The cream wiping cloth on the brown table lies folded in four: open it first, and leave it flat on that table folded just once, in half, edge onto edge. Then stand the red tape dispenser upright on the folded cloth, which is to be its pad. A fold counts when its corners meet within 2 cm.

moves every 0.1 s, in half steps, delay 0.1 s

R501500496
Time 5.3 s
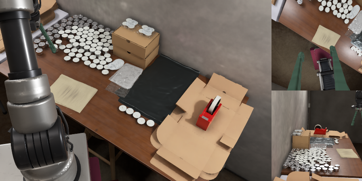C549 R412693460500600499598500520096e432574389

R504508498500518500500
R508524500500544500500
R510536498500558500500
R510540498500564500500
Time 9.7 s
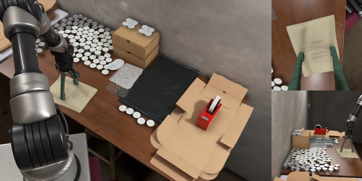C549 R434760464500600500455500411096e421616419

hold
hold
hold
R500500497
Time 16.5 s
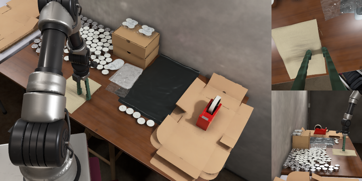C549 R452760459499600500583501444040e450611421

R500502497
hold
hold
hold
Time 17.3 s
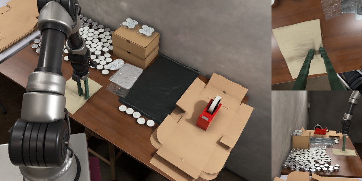C549 R452760459500600500583500444021e450611421

R504504496500500500497
hold
hold
hold
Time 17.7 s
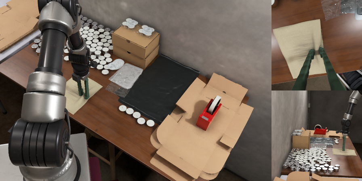C549 R452760459499600500583501444018e450611421

R501504496499500499492
hold
hold
R503504494500500500500
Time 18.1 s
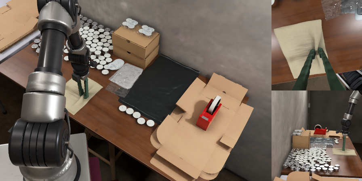C549 R452760459500600500583500444011e450611421

hold
hold
hold
hold
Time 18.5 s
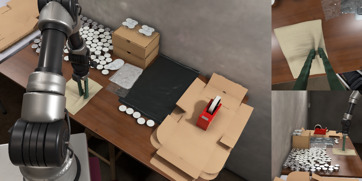C549 R452760459499600501583501444011e450611421

R501500496500500500495
R501500496500500500495
R503502497
hold
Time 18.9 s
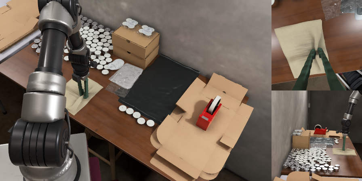C549 R452760459499600501583501444007e450611421

hold
hold
hold
hold
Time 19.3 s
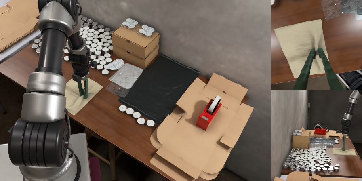C549 R452760459499600501583501444007e451611421

hold
hold
R501492496
R501482496
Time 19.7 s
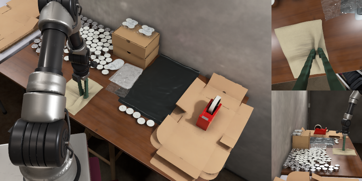C549 R452760459499600500583501444007e451611421

R503468497
R501460496
R500472497
R501490499
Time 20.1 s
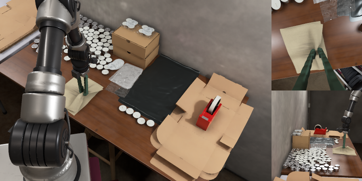C549 R452753459499600501583501444007e450606419

R501498499
hold
hold
hold
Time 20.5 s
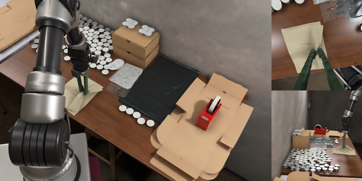C549 R452753459499600500583501444007e450605418

hold
hold
R489476506499500499500
R475452515
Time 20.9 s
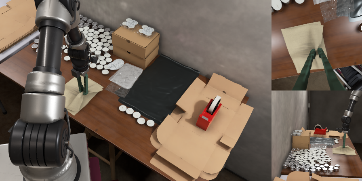C549 R452752459499600500583500444007e450605418

R461436522
R456430525
R449434532
R441442538
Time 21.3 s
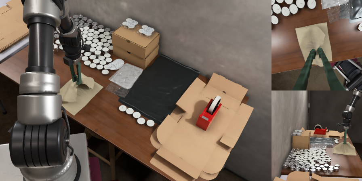C549 R443738465500600500583500444007e443598414

R433456544
R428470546
R424488547
R424502547
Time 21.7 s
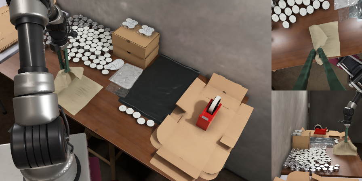C549 R428730475500600499583500444007e433597412

R428520546
R433534544
R438546538
R445556534
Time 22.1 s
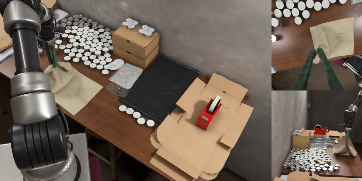C549 R412736486501600499583499444007e424609417

R457562526
R467564519501500501500
R478558512
R485552508
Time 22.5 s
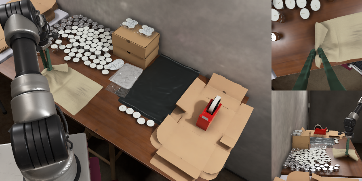C549 R403750492501600498583499444007e418626422

R489542503
R492532500
R496516499
hold
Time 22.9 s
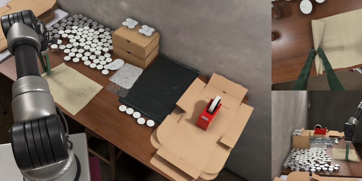C549 R400759494500600499583499444007e416636424

hold
hold
R494498500500500500515
R486498506501500501500
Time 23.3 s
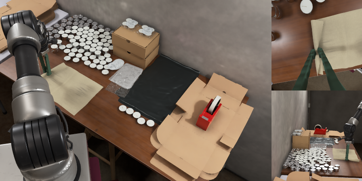C549 R400759494500600499583499444007e416637424

R476498511504500501500
R468496517506500503500
R460494523509500502500
R456490525513500504500
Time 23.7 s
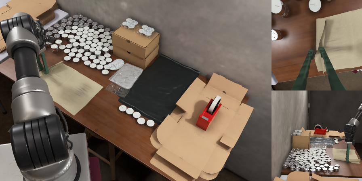C549 R394759498499600502583502444022e414641424

R461472516
R471454506506500503500
R483448498501500501500
R488446492
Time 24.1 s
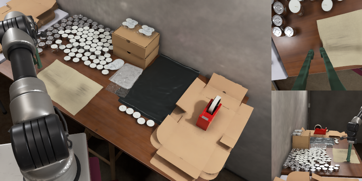C549 R386752503497600507583506444022e411641423

R492450490499500499500
R494456492499500499500
R498476490
R501490493
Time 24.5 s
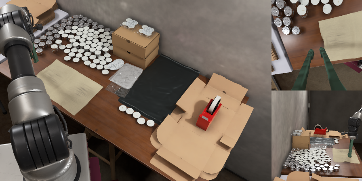C549 R383743503498600506583505444022e410635421

hold
hold
R526486486499502501540
R553474478497502500540
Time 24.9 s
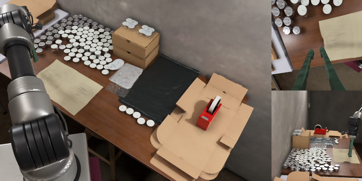C549 R384742502498600506583505444022e410635421

R578460471499502499540
R590454466497502500540
R602448463496504499535
R613446459496504499500
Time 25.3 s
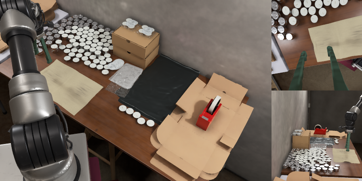C549 R401733496498600504582504442086e417619419

R616446459496502499500
R620450458494502497500
R621462456494504497500
R627470456
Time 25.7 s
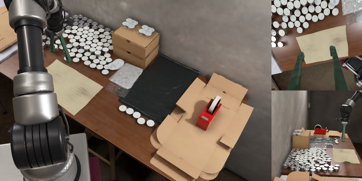C549 R427723488499600502580502441096e430602415

R627480456
R627488456500500497500
R627494456501500496500
R628498454503500497500
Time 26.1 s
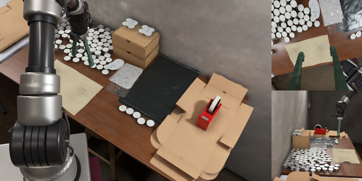C549 R455719479500600502580501440096e445593410

R627498456503500497500
R627500456
R627500456501500499500
R625500455503500497500
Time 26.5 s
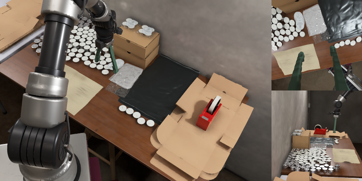C549 R483719469502600503580501440096e461589406

R627498453
R625498455501500499500
R627500456503502497500
R628500454
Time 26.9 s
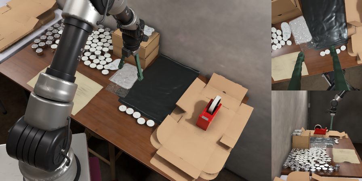C549 R510719460503600505580501440096e478588401

R628498454503500497500
R627500456
R624500456503500497500
R627500456
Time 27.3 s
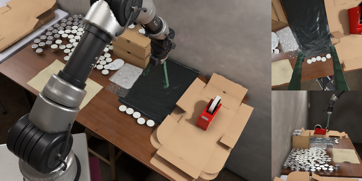C549 R539720451504600507580501440096e494591395

R628498454503500497500
R627502453504500496500
R620506458
R611508461
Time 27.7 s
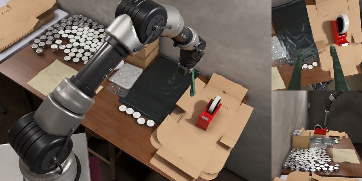C549 R567720441506599509580500440096e510598388

R603512464501500499500
R595516464
R583516468
R574516473
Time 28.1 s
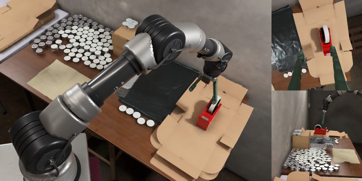C549 R589723434506599509580501440096e523610383

R560516476
R549516479
R528508487
hold
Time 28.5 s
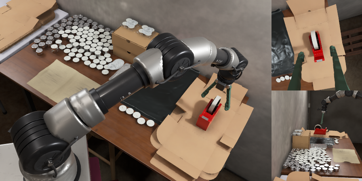C549 R601727429506599509580501440096e531622380

hold
R499498499501500499500
R500500497
hold
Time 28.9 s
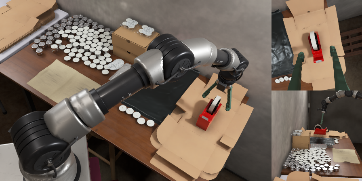C549 R601727430507599509580500440096e531622380

hold
hold
R501526501
R504554504
R505570507
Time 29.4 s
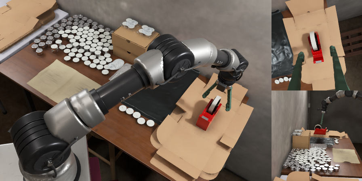C549 R602729430507599510580500440096e532624380

R505570507
R503562506
R504554504
R503542503
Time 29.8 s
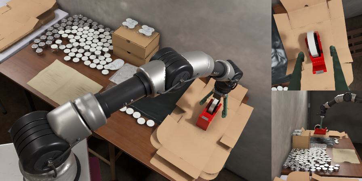C549 R603744432506599509580501440096e534637382

R501532501
R501516499
R498506496
hold
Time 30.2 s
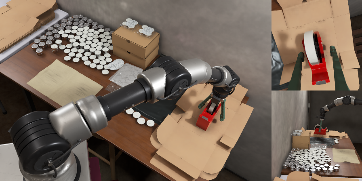C549 R603752433506599509580500440096e535645383

hold
hold
hold
hold
R497498494
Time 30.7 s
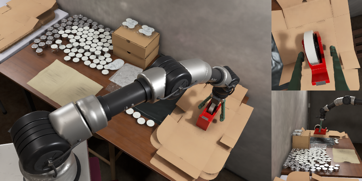C549 R603752433507599510580500440096e535645383

hold
hold
hold
R497498497500500500460
R497498497500500500460
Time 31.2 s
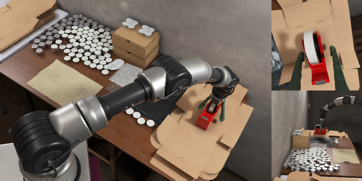C549 R603752433507599510580500440096e535644383

R500498497500500500460
hold
R498500496
hold
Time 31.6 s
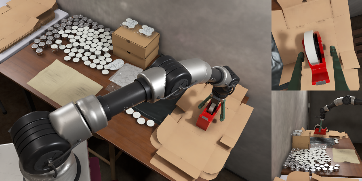C549 R603752433507599509580500440096e535644383

R498498496501500499460
R498498496501500499460
R501500493500500500490
R501498493501500501490
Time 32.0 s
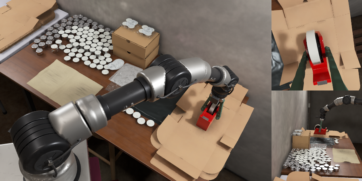C549 R603752433507599509580500440060e534644383

R500498494501500501490
hold
R500500494
hold
hold
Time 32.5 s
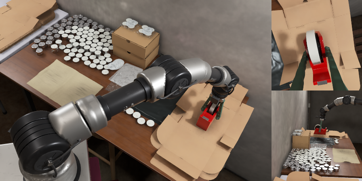C549 R603752433507599510580500440059e535644383

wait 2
R500482494
R500460494
R500432497
R494408497
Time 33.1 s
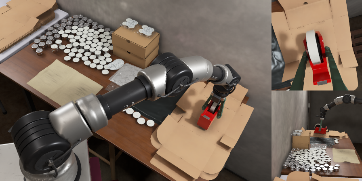C549 R603747433507599510580501440059e534641382

R484396499
R470396503
R445412510
R423434516
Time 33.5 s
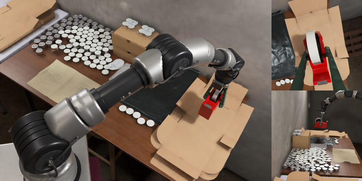C549 R599727434507599510580500440059e531624382

R408462521
R399482522
R398494520
R396500522499498501500
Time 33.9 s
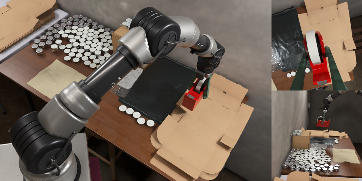C549 R578721439508599510580500440059e519606384

R396502522
R398500523
R399500522
R396500522
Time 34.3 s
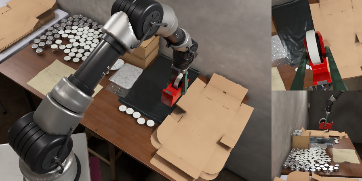C549 R556723445508599510580500440059e507597389

R396502522
R399500522499498501500
R398502520
R396500522
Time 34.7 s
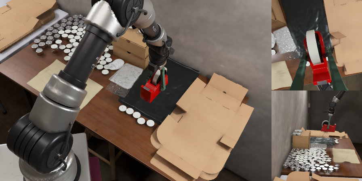C549 R533725450508599510581500441059e495591395

R396500522
R398500523
R399502522500498503500
R398502520
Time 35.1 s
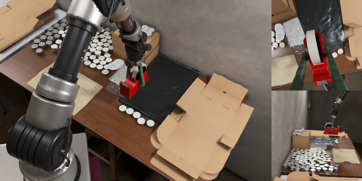C549 R510726456508599510581500441059e481589400

R396502522
R396500522
R396500522
R399500522499498501500
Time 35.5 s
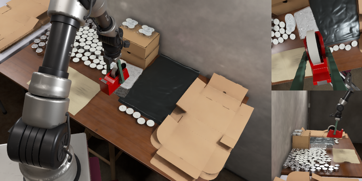C549 R487728462507599510581500442059e466588405

R399502522
R399502522
R399500522
R398500520
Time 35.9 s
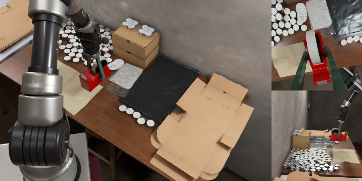C549 R465730468507599509582500442059e450590408

R399502522
R402506522501498501500
R409514520
R419524515
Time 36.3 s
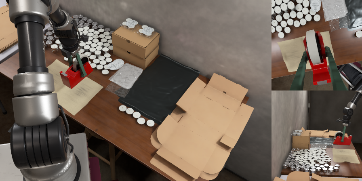C549 R443732473507599510582500443059e434594410

R434534513
R451540509
R466540504
R477538501
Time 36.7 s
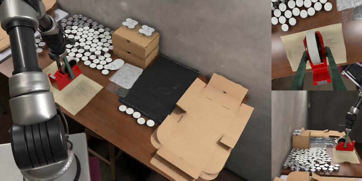C549 R429742476507599510582500443059e424603413

R487530499
R493524499
R499508499
hold
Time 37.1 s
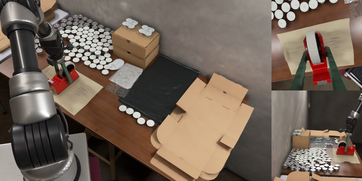C549 R426750477507599510582500443059e421610416

hold
hold
hold
hold
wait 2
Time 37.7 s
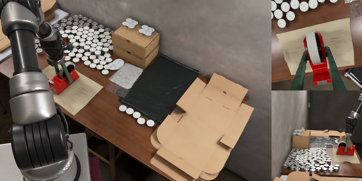C549 R426750477506599510582501443059e421610417

hold
R501494496
R501500496
R501504496
R500504497
R500502497
